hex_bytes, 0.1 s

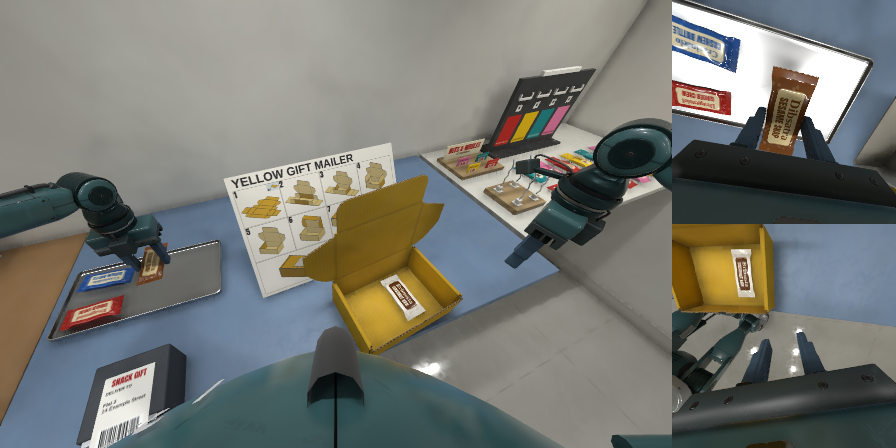R 331 346 269, -14 99 0, 76 11 64, 36. L -438 468 342, 0 100 1, 93 0 36, 49. Base. Head 0 45. Camera 559, 0 71 71, 100 0 0

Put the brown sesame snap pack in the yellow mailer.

800800800800800800ACD6F08F17E17FD7FB7EA9B3800800800800800
